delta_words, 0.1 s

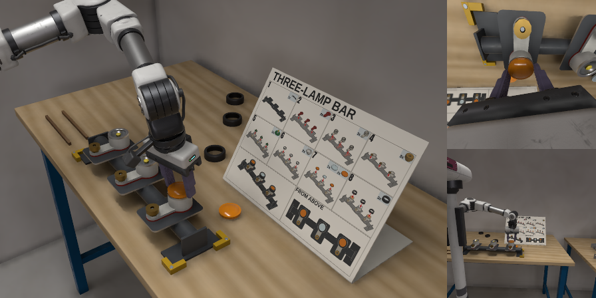R -96 603 797, 10 98 15, -78 -2 63, 49. Base. Camera 711, 0 54 84, 100 1 0

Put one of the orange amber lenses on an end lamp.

R down 1 tipaway 0 open 15 B500500500
